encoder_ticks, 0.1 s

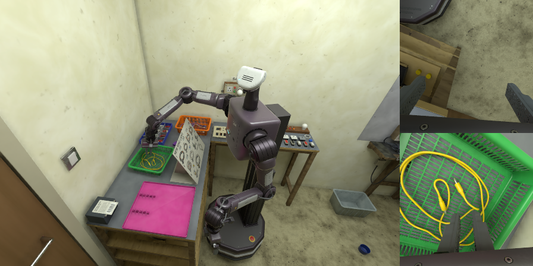R joints 96 32 -125 66 -51 8 -149, 649 -277 898, 24 -1 -97, 96 14 24, 16. L joints -17 0 20 120 25 -105 -43, 324 370 840, 0 0 -100, 0 100 0, 110. Torso joints 776. Base. Camera 469 775 1818, -16 -79 -59, -98 19 0
3141,2415,627,2802,1464,2135,354,16,1851,2052,2273,3409,2333,857,1557,110,776,0,0,2048

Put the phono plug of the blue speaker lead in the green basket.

3184,2498,654,2855,1401,2141,437,16,1851,2053,2272,3410,2333,857,1558,110,776,0,0,2048
